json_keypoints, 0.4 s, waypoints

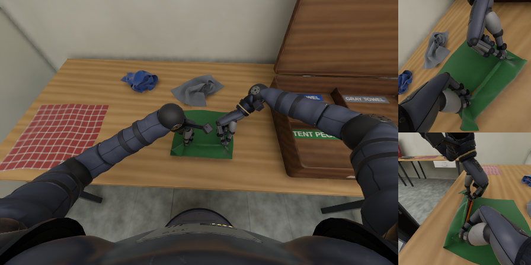R 431 -100 49, -62 5 -79, 11 99 -2, 0, tips 13 39 125, 17 49 125, 6 45 63, -10 43 56, -22 42 51. L 433 46 51, -26 8 -96, -92 29 27, 0, tips 15 -39 125, 25 -50 126, 6 -50 126, -10 -43 56, -22 -42 51. Base. Head 0 58. Camera 119 0 621, 53 0 -85, 0 -100 0
{"right": {"points": [505.3, -106.2, 143.1, 430.3, -109.8, 49.0, 432.6, -89.9, 48.5], "thumb": [13.1, 38.6, 125.3], "index": [17.0, 48.6, 124.8], "middle": [6.3, 44.8, 63.0], "ring": [-9.8, 42.6, 55.6], "little": [-21.9, 41.5, 50.6]}, "left": {"points": [463.9, 37.2, 167.0, 423.6, 49.4, 54.2, 441.9, 43.6, 48.8], "thumb": [14.7, -39.0, 125.2], "index": [24.7, -50.3, 125.7], "middle": [5.9, -49.9, 126.4], "ring": [-10.2, -42.8, 56.1], "little": [-21.9, -41.9, 50.8]}, "base": [0.0, 0.0, 0.000], "head": [0.000, 1.011]}

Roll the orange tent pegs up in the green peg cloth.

{"right": {"points": [514.5, -108.4, 136.3, 440.6, -111.8, 41.4, 442.9, -91.9, 40.9], "thumb": [16.5, 60.3, 117.4], "index": [20.5, 30.7, 116.7], "middle": [6.4, 44.9, 63.0], "ring": [-10.0, 43.2, 56.1], "little": [-21.4, 41.3, 50.9]}, "left": {"points": [485.4, 34.5, 157.0, 434.5, 50.3, 49.0, 452.7, 44.6, 41.5], "thumb": [16.1, -51.7, 120.8], "index": [22.8, -44.1, 123.7], "middle": [5.9, -44.2, 123.4], "ring": [-10.6, -42.6, 56.0], "little": [-21.3, -41.5, 50.9]}, "head": [-0.001, 1.011]}
